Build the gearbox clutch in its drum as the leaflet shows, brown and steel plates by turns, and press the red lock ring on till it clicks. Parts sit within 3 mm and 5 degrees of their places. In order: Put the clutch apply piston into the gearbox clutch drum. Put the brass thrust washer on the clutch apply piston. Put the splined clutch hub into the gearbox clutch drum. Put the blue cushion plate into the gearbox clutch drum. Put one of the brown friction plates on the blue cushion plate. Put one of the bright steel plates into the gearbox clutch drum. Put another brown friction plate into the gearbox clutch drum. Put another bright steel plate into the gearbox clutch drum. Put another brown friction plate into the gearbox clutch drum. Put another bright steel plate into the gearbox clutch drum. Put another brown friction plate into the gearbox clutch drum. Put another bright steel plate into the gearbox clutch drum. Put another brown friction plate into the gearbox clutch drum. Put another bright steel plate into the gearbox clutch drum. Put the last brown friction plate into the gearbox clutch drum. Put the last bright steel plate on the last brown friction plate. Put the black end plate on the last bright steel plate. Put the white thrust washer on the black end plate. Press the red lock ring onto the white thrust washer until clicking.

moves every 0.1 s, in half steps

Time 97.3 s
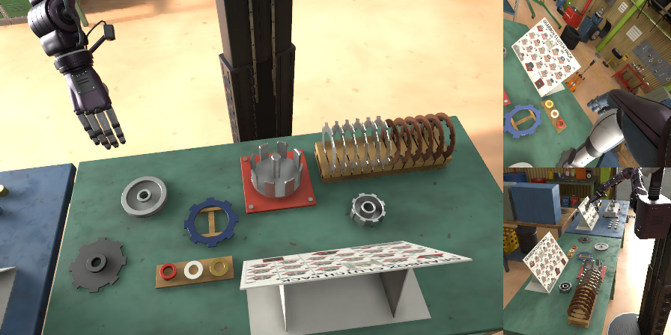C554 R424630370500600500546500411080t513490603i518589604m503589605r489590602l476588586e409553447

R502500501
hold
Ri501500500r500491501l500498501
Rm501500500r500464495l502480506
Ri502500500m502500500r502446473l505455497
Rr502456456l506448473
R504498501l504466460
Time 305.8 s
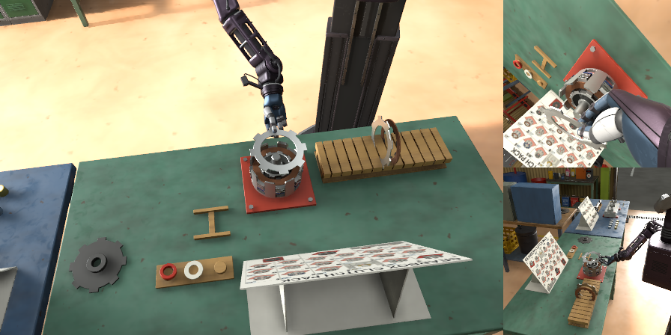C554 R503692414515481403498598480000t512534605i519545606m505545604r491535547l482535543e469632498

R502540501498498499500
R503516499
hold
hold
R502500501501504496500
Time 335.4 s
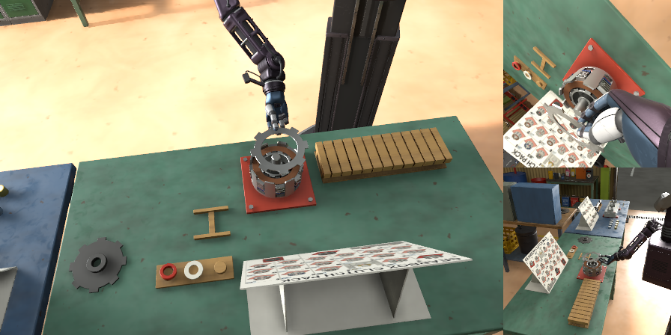C554 R503690415513482403500598482000t512533605i520544605m504543605r491536547l482535543e469629497

R493564502
R502544501
Rt500522490
hold
hold
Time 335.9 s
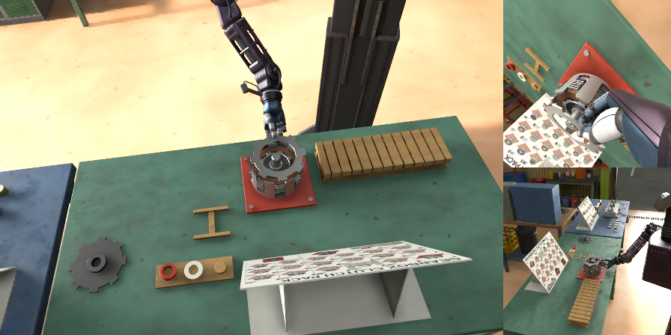C554 R503698415514481403500598481000t512533605i520544605m504543605r491536547l482535543e470635497

hold
R503502499497502501500
R500506500
R500510500497504503500
R502514501499506504500
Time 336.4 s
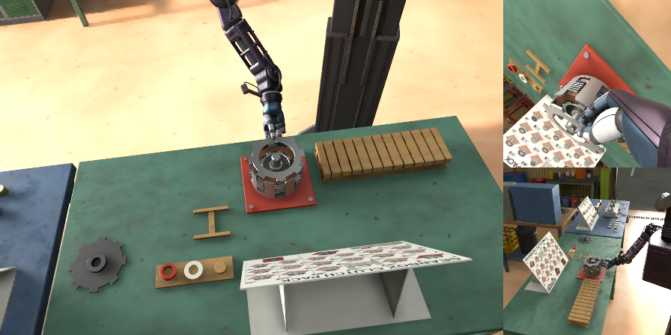C554 R502699415513480403498598480000t512533605i520544605m504543605r491536547l482535543e471636496

R503514499509506505500
R503512499523504506500
R503508497530502504500m501492496
R503506497535502503500
R503504497535502503500
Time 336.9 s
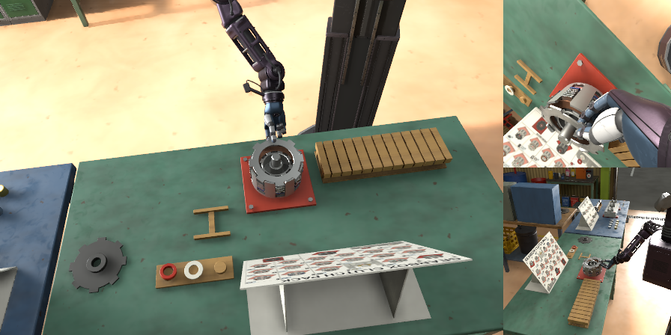C554 R502702415511502401494600501000t512533605i520543604m506543605r491536547l482535543e471631493

R501502496535502503500m499493496
R503502499528502503500e501468477
R503502499522502503500
hold
R502500501
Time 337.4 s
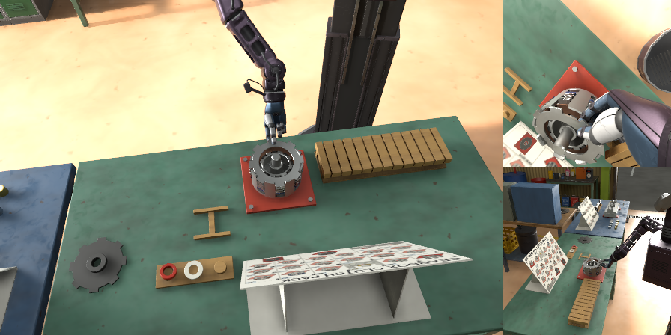C554 R502703415509520403492598519000t511533605i520544605m505543605r491536547l482535543e471624487

hold
hold
Rt500511496i499496498m500496498e497506508
R501502503t500499500i500499500m500499500
Rt500498500i500502500m500502500
R501500503t500497500i500504500m500504500
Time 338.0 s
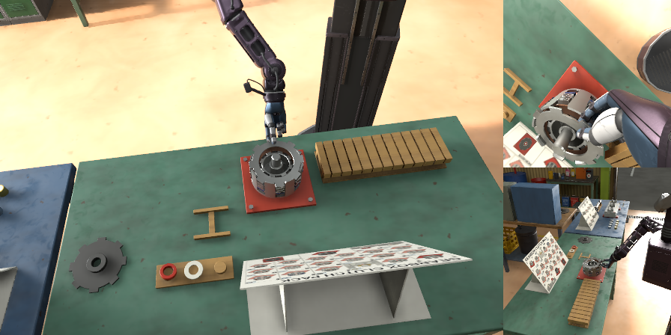C554 R502703415509520403492598520000t512531605i520544605m505543606r491536547l482535543e471625488

R502500507e496504511
R499500515e493508521
R497500527m500505501e490508528
R497496535502500501500i500499500e487498532
R497484533508500501500i500499500m500503500e486484529
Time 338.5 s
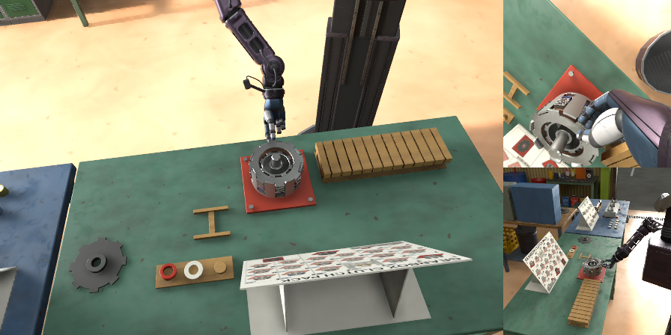C554 R502703419509521403492598520007t512529605i520549605m505549606r491536547l482535543e470626492

R497466527518502502500m499500500e485468525
R500450519527502503500m500500499r500500501l500500501e488458517
R501440515532502505500i500501501r500498503l500499503e492458512
R503448510528500503500t501500500r500498505l501497504e493462508
R502460507522500503500i500501500r500499503l500499503e497472501
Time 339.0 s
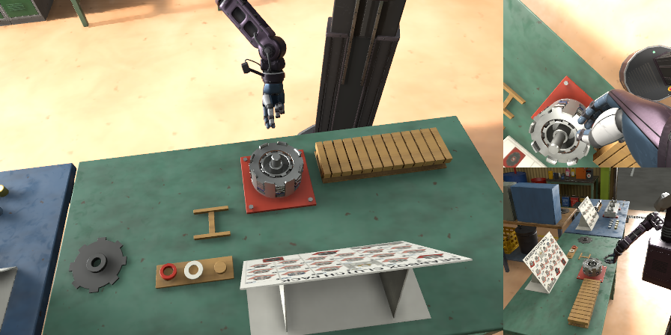C554 R501693425507541409490591540007t512529605i520548606m505549605r491534550l482534545e467617496

R503478503512500502500r500500502e501488498
Rr500500502l500500501
Rl501500502
hold
Rr500500502
Rl500500501
Rr500500502l500500501
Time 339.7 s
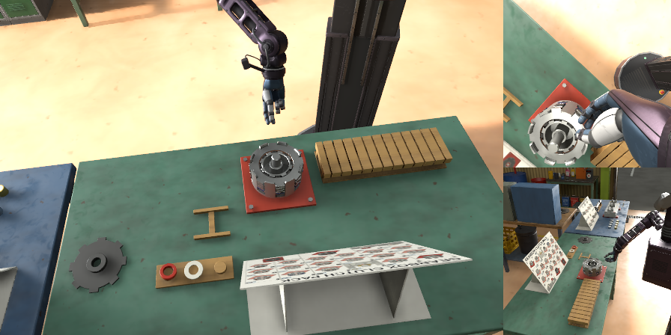C554 R501690425507545411490589545007t512529605i520549605m505549605r491534554l482533549e467615496

R500500500
hold
Rl500500501
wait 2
Rl501499500 B500499500
B501495502
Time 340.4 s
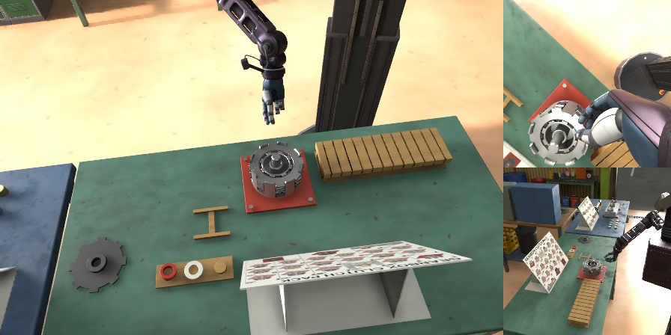C554 R501690425507545411490589545007t512529605i520549605m505549605r491534555l482533550e467615496

B502490504
B504485507
B505480509
B506474511
B507469513
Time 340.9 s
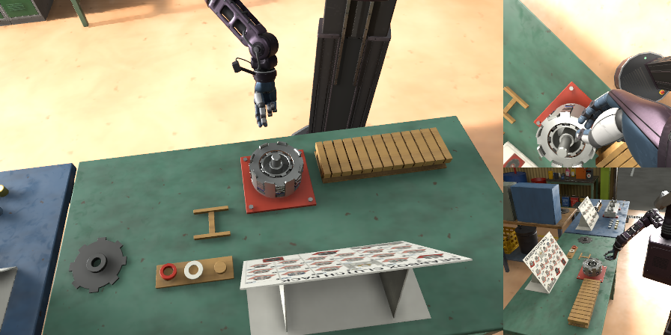C554 R494690422509545411488589544007t512529605i520549605m505549605r491534555l482532550e458615493

B508465515
B509461517
R503500499 B510457518
B511453520
B512450521
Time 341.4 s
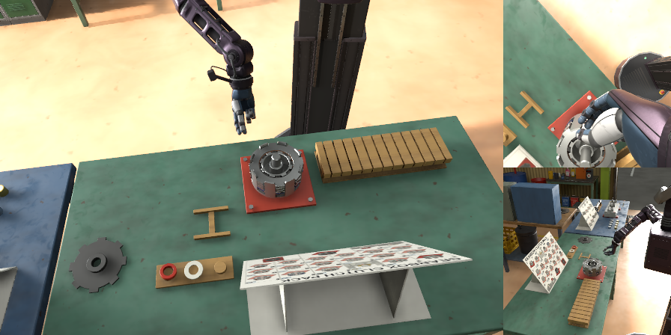C554 R479690415515545412486589543007t512529605i520549605m505549605r491534555l482532550e439615483

B512447523
B513444524
B514442525
B515440526
B515439526
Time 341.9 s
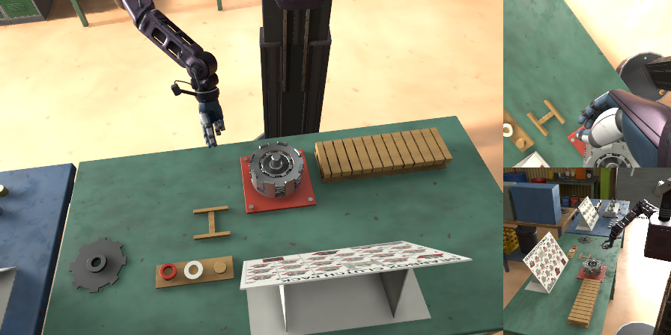C554 R459690404523545414482589542007t512529605i520549605m505549605r491534555l482532550e412615468

B515438526
B515437527
B515438527
B515438527
B515438526
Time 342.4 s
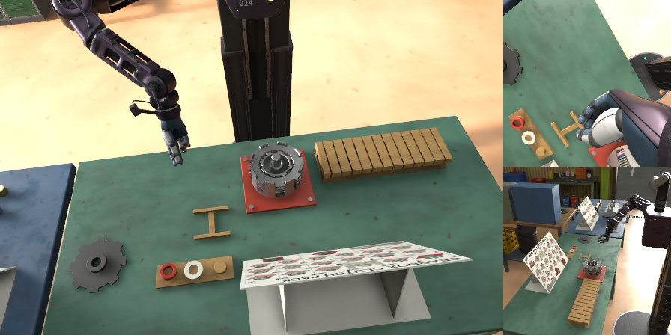C554 R437690389532545417478589540007t512529605i520549605m505549605r491534555l482532550e385615448

B514440525
B514441525
B514444525
B513447523
B512450521
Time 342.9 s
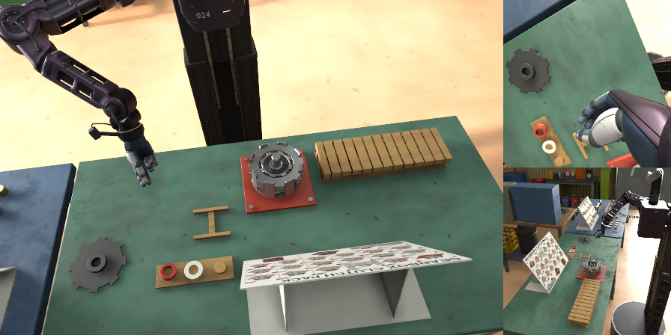C554 R419691374539545420474589538007t512529605i520549605m505549605r491534555l482532550e361615427

R506498502500500500500 B511452520
B510456519
B509461517
B508465515
B507469513
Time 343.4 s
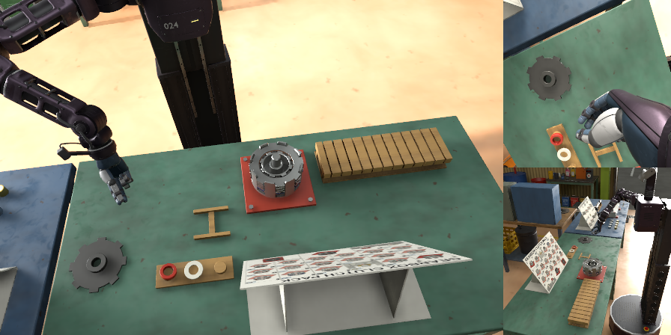C554 R406691361545545423472589536007t512529605i520549605m505549605r491534555l482532550e345615411

R503498503 B506474511
B505479509
B504484507
B502489505
B501495502
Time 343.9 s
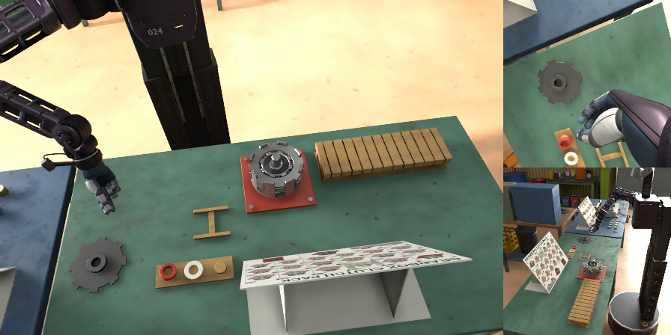C554 R401690355547545424471589535007t512529605i520549605m505549605r491534555l482532550e338615403

hold
hold
hold
hold
Rt500499499i500501500m500501500
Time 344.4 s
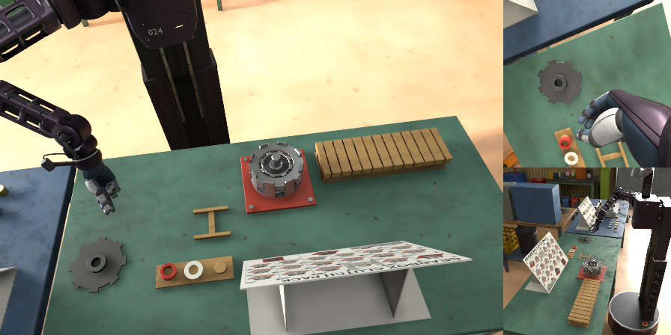C554 R401690355547545424470589535007t512529605i520549605m505549605r491534555l482532550e338615403

R500502500502508501500t500487499i500513500m500513500
R501502498506516502500t500475500i500522501m500524500
R501506496510528501500t500475500i500524500m500523500
R500508494514536503500i500517500m500515500
R500510494514540503500
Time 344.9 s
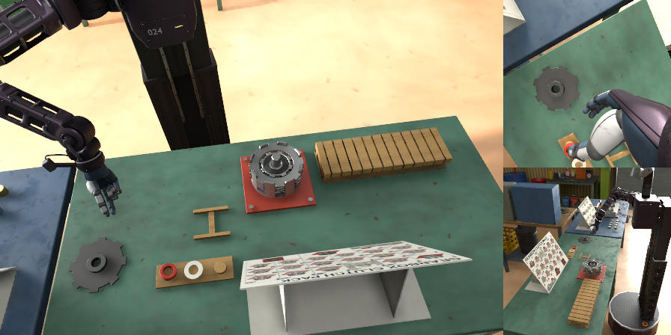C554 R400692354534550421476586545056t512505604i520573606m505574605r491534555l482532550e341616400

R498510493514542503500
R498510493514542503500m500501500
R499508491516540503500
R499508491515540501500
R499510491515540501500
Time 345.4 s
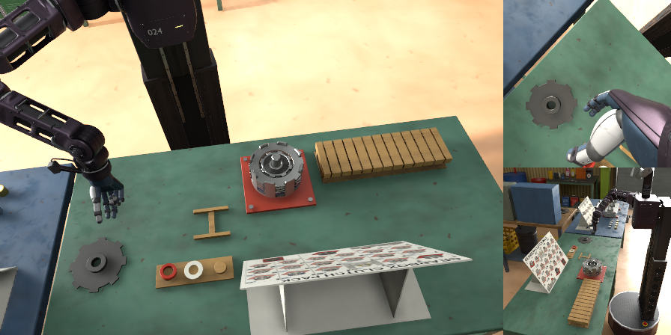C554 R398695352505561421494579561061t512502604i520576606m505576605r491534555l482532550e348617394

R497510490515542499500
R497510490515542499500
R497508490514540496500
R497510490514540496500
R497510490512540496500
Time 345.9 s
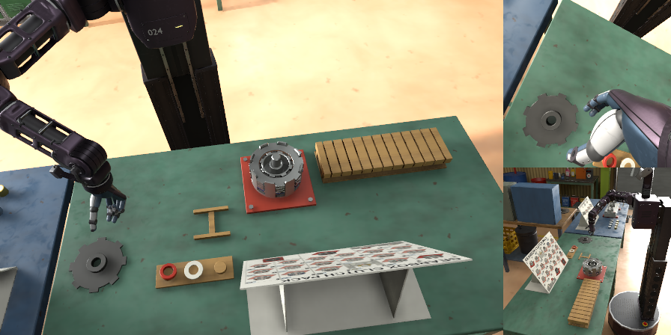C554 R396698350480571432518571568061t512502604i520576606m505576605r491534555l482532550e354619391

R497510490512540496500e521504488
R497508490513540494500
R496508488513542492500
R495510490511542491500
R493510489510540491500
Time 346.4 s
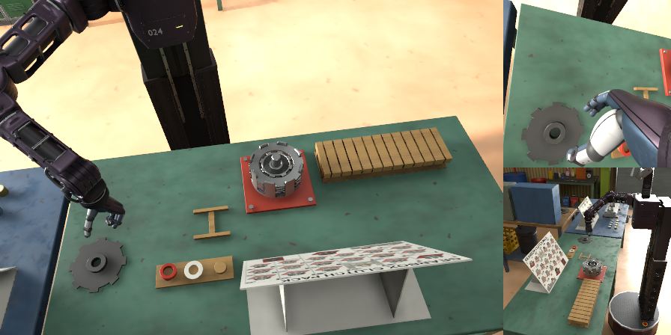C554 R394701347463579451546562564061t512502604i520576606m505576605r491534555l482532550e358621389

R495510490510540491500
R495508490510540489500
R495510490508540488500
R493510489506540487500
R493510489506540487500
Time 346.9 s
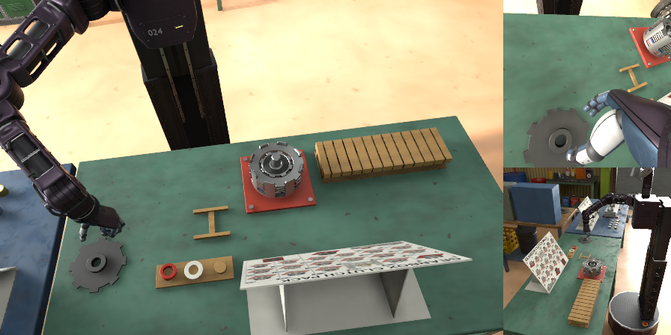C554 R393704345458586471571551549061t512502604i520576606m505576605r491534555l482532550e359624389

R493508489506542487500
R492510491504542487500
R491510490504540487500e497508503
R491510490503540486500
R493510489503540486500
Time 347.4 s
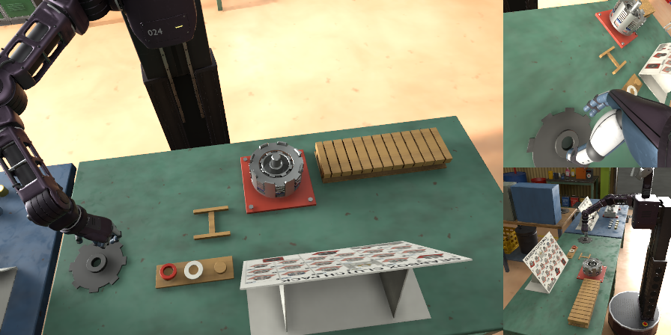C554 R390706342461592490589540523061t512502604i520576606m505576605r491534555l482532550e358627390

R492510491501540485500
R491508490499540485500
R490510492498540487500
R490510492498540487500
R492510491496540486500
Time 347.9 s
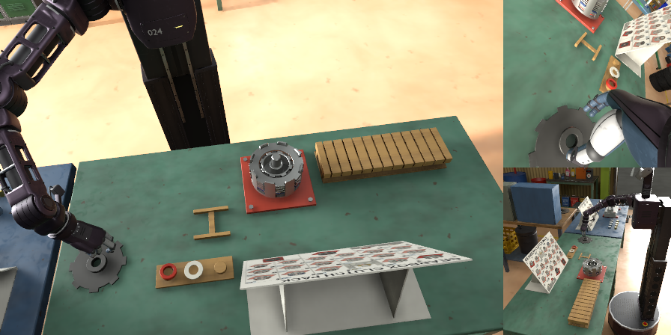C554 R388709340471596502595529490061t512502604i520576606m505576605r491534555l482532550e355630392

R492510491496540486500
R490510492494540485500
R490510492494540485500
R492510493494542487500e480500514
R492510493492542487500e481498513
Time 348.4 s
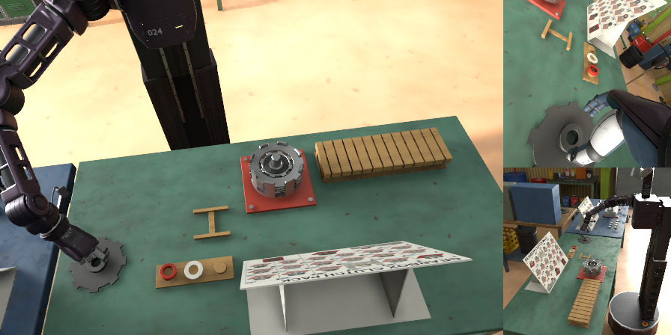C554 R386712338484599506589517457061t512502604i520576606m505576605r491534555l482532550e351632396

R492510493491540489500
R491510495492540487500
R491510495492540487500
R491510495491540489500
R493508496492534491500
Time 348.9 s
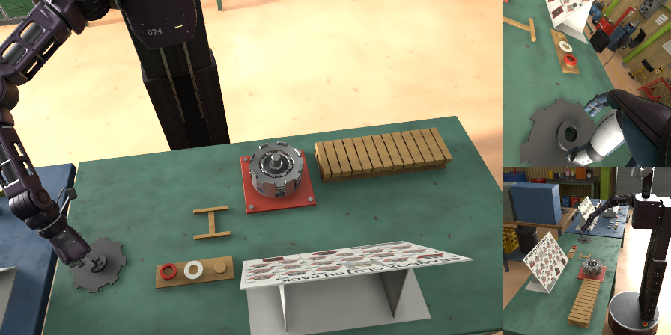C554 R384715335496600503570505428061t512502604i520576606m505576605r491534555l482532550e347632399

R499504497494524492500
R500502500496514494500
hold
hold
hold
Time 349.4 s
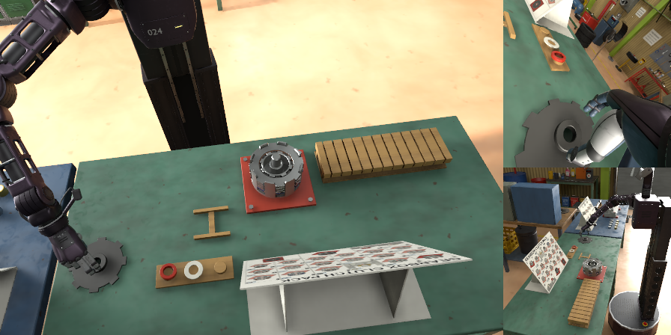C554 R384716335501600500561500421061t512502604i520576606m505576605r491534555l482532550e346631399

R501512504
R503526505
R503538505
R503540505499500502500
R501534504
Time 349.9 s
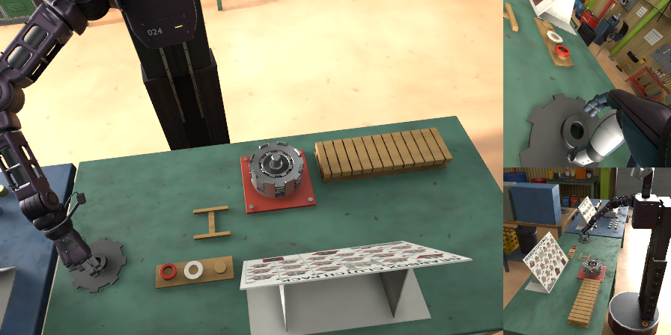C554 R383723335500600500561500421061t512502604i520576606m505576605r491534555l482532550e348637400

R503524503
hold
R501504503500500500500
hold
Rt500513500i500489499m500488500
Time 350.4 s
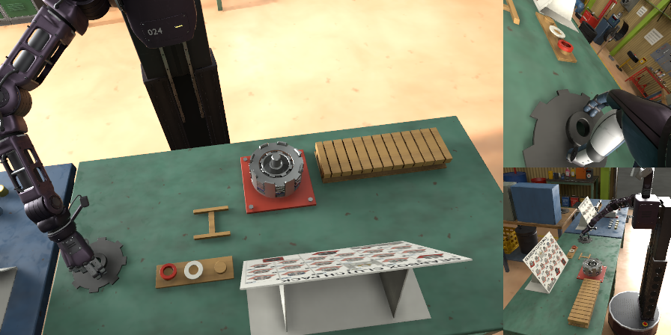C554 R384726335500600500561500421061t512502604i520576606m505576605r491534555l482532550e350640400

hold
Rt500513500i500489500m500488500
Rt501505500i499498500m500501500
Rt501518498i499493500m500495499r500500498l500501498
Rt503530493i498486498m500489497l500500498
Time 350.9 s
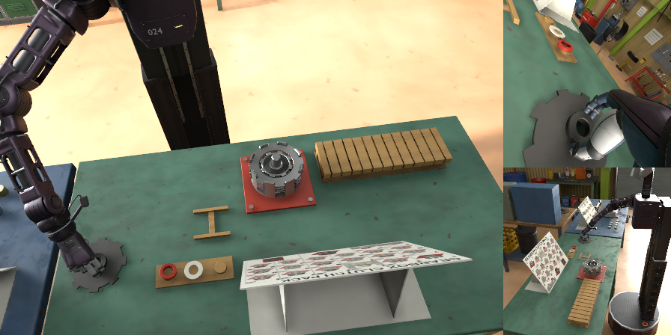C554 R383726335500600500561500420046t512510604i520569605m505569605r491534555l482533549e350640400

Rt503533492i498483498m499486497r500500497
Rt503534490i498480496m499484496l501500498
Rm500483496r500500498
Rm500484496r500500498l501501498
Rr500500498l500500498
R505498504
R518476508500496500500r500500498l500500498
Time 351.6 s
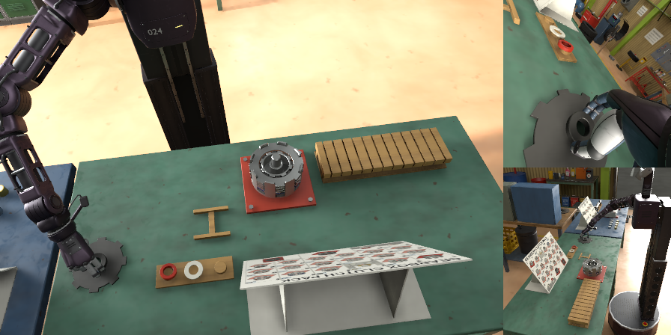C554 R384726335500600500561500421044t512511604i520569605m505568605r492534550l482533545e350639400

R538456519500492500500
R567444533500488500500e487446483
R592446552500484500500r500501498l500501499e489466490
R606454561500482500500e491492501
R609456560498480499500e503504499
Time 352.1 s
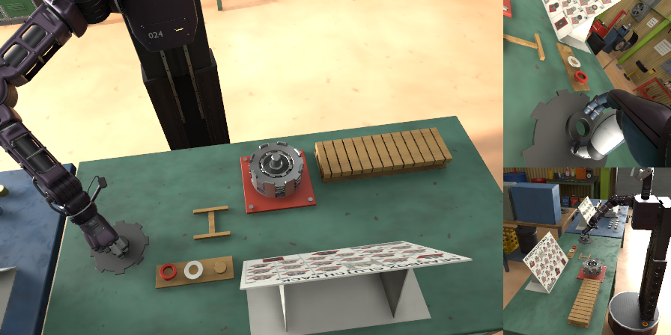C554 R402716345500600500570501429044t512511604i520569605m505568605r492535548l482534543e347632398

R609462560500480500500e513508494
R609462558500480500500e522508486
R609462558500480500500e529510482
R609462560499480497500e535506478
R606464561501480498500
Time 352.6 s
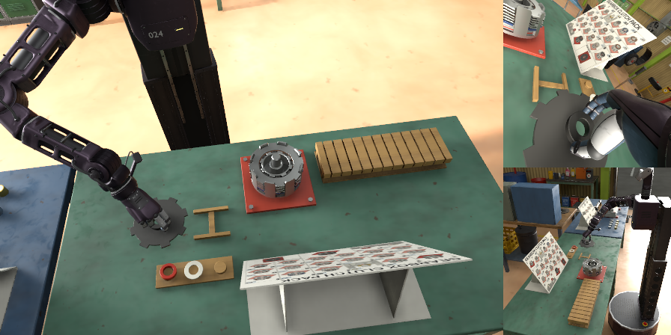C554 R428708359500600500581500442044t512511604i520569605m505568605r492535548l482534543e353634395

R607464559500480500500
R605464557500480500500
R605464559500480500500
R607464559501478498500
R607464559501478498500e579500472
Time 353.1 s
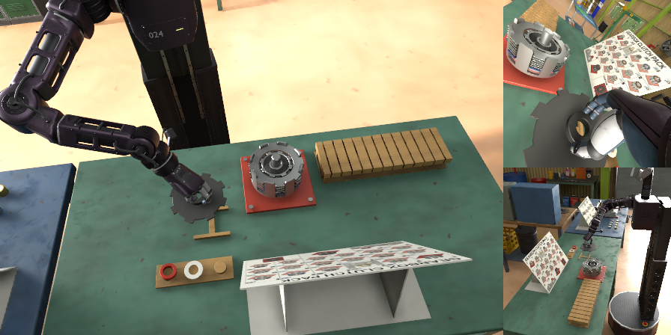C554 R454701373500600500590500457044t512511604i520569605m505568605r492535548l482534543e367636388

R607464559500480500500e585496474
R607464559500480500500e592494478
R605464559500480500500e594494483
R605466559498480499500e597492488
R606468561501480498500e603492495
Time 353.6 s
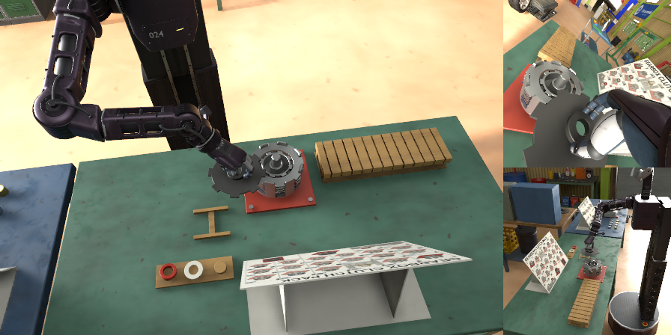C554 R480693386499600500596501473044t512511604i520569605m505568605r492535548l482534543e390636383

R607472559501480498500e602494503
R609476560501480498500e606492511
R601484557498480499500e604496518
R574502542498486499500e574504519
R542518525498492499500e545510515
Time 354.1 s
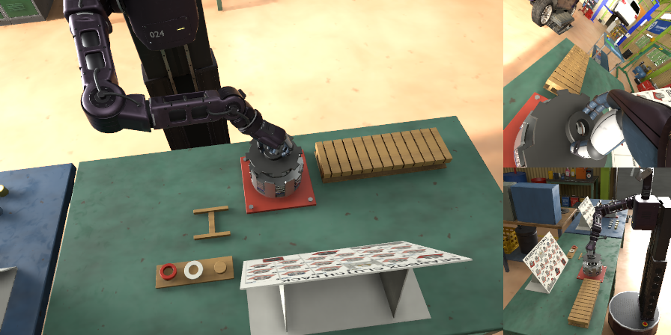C554 R503692398499600500599501487044t512511604i520569605m505568605r492535548l482534543e414635386

R513516511
R501504504
R497496501501500498500
hold
hold
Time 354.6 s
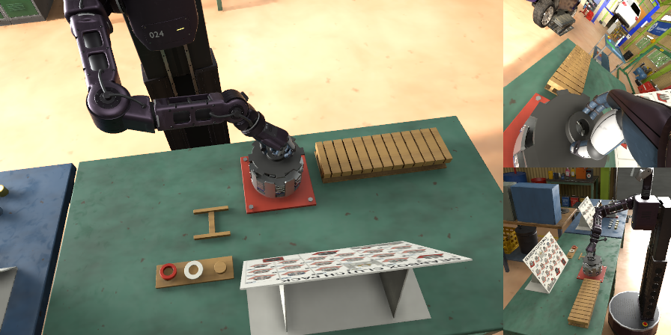C554 R504694399500600500599500488044t512511604i520569605m505568605r492535548l482534543e416636387

R501500503500502500500
R499506502503502499500
R499512502
R499516502
R499520504
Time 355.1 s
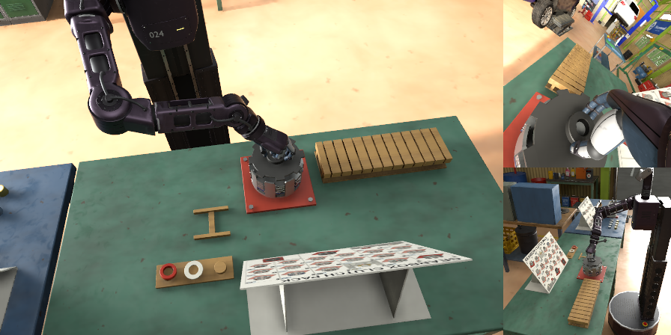C554 R504697399500600501599500487044t512511604i520569605m505568605r492535548l482534543e416638388

R499524502
R501520503
R501516504
R499510502
R499506502
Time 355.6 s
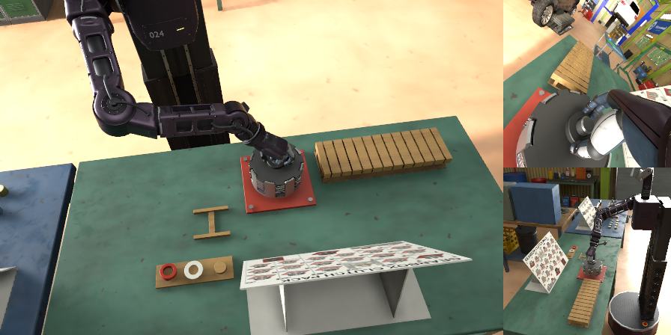C554 R504703399500600501599500487044t512511604i520569605m505568605r492535548l482534543e416642389

R499502502
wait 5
R499494504
hold
hold
R499496504
hold
hold
R499498504t502518497i499490499m501492499
Rt500499500i500499500m500499500
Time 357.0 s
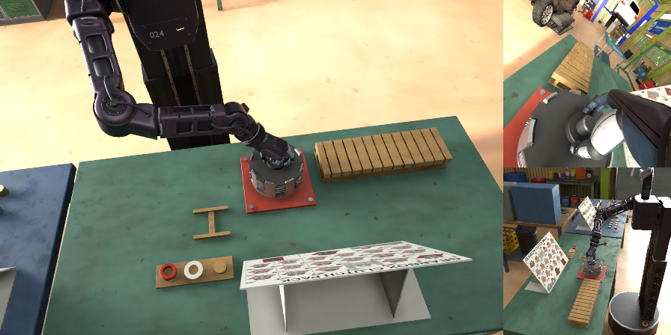C554 R504703399501600501599500487045t512511604i520569605m505569605r492535548l482534543e416642389

R499496502t500498500i500502500m500502500
Rt500496500i500504500m500504500
Rt501491500i500507500m500507500r500500502l500500501
Rt501493500r500498503l500500503
Rt501497500i500501500m500501500r500499505l500499502
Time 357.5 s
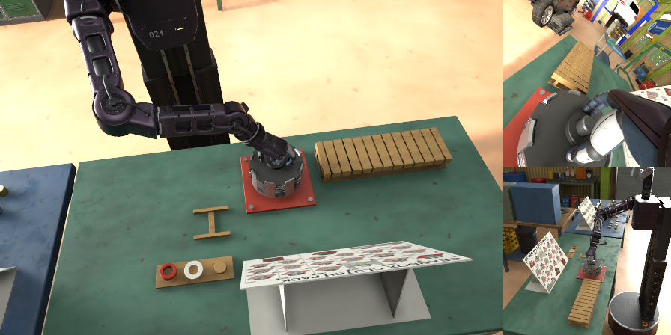C554 R504703399501600501599499487061t512502605i520576605m505576605r492533550l482534545e416642389

Rt500502500i500498500r500500503l501499505
R499496502t500502500i500499500m501499500r500501505l501499505
R499474502t500508500i499496500m501497499r500500502l500500503
R495454496499504502500t500501500i499500500m501500500r500500502l500500502
R478458471499514502500t500499500m500501500r500500501
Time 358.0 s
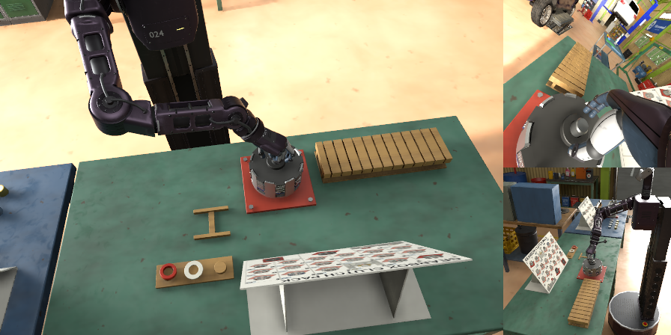C554 R503697398500600501599500485054t513507605i519573605m506573605r492534555l482533550e416640388

R457476445500524500500i500502500
R442498423500532500500e440494484
R432512414500538500500e437500487
R430518409499540502500
R429520410499540502500
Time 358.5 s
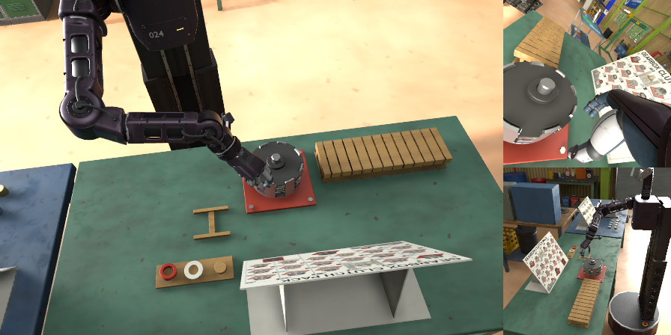C554 R488698378500600501591500457058t512504605i520575605m505575605r492534555l482533550e402639385

R431520411497540501500
R431520411498540499500
R431518411498538499500
R431518411499538502500e463500502
R431518411499540502500e472498501
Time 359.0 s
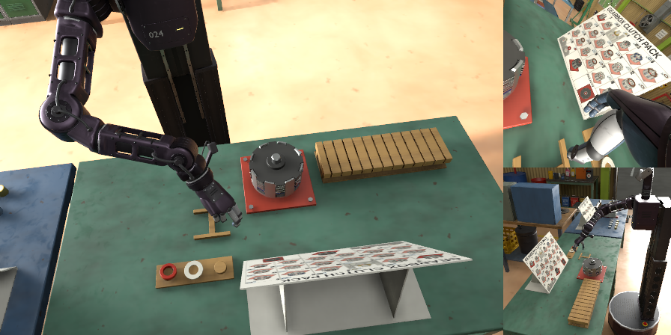C554 R470703356500600501571501430058t512504605i520575605m505575605r492534555l482533550e390641385

R431518409499540502500
R433518412497540501500
R433518412497540501500
R435522417498538499500
R441526425500532500500
